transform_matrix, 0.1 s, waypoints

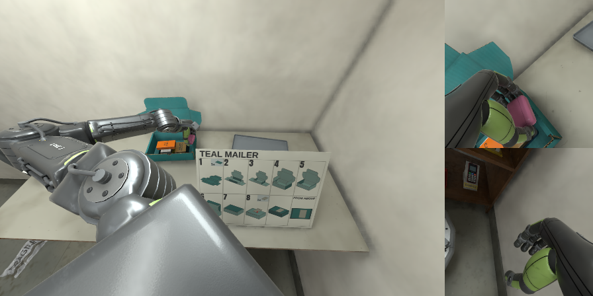R 114 -328 601, 0 0 -100, 98 19 0, 42, tips 15 18 124, 21 75 125, 4 75 125, -13 76 122, -27 78 109. L 296 545 927, 6 -1 -100, -80 -60 -4, 47, tips 15 -14 124, 21 -76 125, 4 -76 126, -13 -74 122, -28 -72 109. Base. Head 49 49. Camera 71 59 1442, 44 49 -75, 75 -66 0
right matrix: -0.189 0.982 0.002 0.114 0.982 0.189 0.002 -0.328 0.002 0.002 -1.000 0.601; gripper: 0.042; thumb: 0.015 0.018 0.124; index: 0.021 0.075 0.125; middle: 0.004 0.075 0.125; ring: -0.013 0.076 0.122; little: -0.027 0.078 0.109
left matrix: 0.597 -0.800 0.055 0.296 -0.801 -0.598 -0.006 0.545 0.038 -0.040 -0.998 0.927; gripper: 0.047; thumb: 0.015 -0.014 0.124; index: 0.021 -0.076 0.125; middle: 0.004 -0.076 0.126; ring: -0.013 -0.074 0.122; little: -0.028 -0.072 0.109
base: 0.000 0.000 0.000
head: 0.848 0.850

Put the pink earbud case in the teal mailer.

right matrix: -0.178 0.984 0.001 0.115 0.984 0.178 0.001 -0.328 0.001 0.001 -1.000 0.601; index: 0.022 0.075 0.125; middle: 0.004 0.074 0.124
left matrix: 0.773 -0.631 0.063 0.269 -0.633 -0.774 0.010 0.580 0.042 -0.048 -0.998 0.912; gripper: 0.033; thumb: 0.016 -0.033 0.121; index: 0.020 -0.066 0.123; middle: 0.004 -0.069 0.124; ring: -0.013 -0.071 0.122; little: -0.027 -0.072 0.109
head: 0.834 0.850
